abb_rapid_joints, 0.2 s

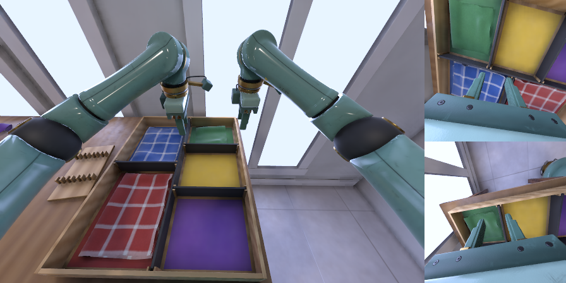R joints 99 14 -60 71 124 -143 16, 636 -103 168, 11 0 -99, -99 1 -11, 44. L joints 99 17 -63 80 128 -142 22, 608 96 167, 11 -1 -99, -99 0 -11, 44. Torso joints 189. Base. Head 0 42. Camera 219 0 448, 74 0 -67, 0 -100 0
T_ROB_R: MoveAbsJ [99.0,14.3,-59.7,71.1,124.1,-142.6,15.7], vmax, fine, tool0;
T_ROB_R: g_MoveTo 44.4;
T_ROB_L: MoveAbsJ [99.4,17.4,-62.9,79.9,128.3,-141.6,21.6], vmax, fine, tool0;
T_ROB_L: g_MoveTo 44.2;
Set_torso [189.1];
Set_base [0.0,0.0,0.0];
Set_head [0.0,42.0];

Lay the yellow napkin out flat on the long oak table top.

T_ROB_R: MoveAbsJ [101.0,15.6,-62.6,70.9,129.0,-142.9,16.7], vmax, fine, tool0;
T_ROB_L: MoveAbsJ [101.2,18.7,-65.0,80.5,133.5,-142.5,23.4], vmax, fine, tool0;
Set_base [0.1,-0.2,0.0];
Set_head [0.1,42.0];
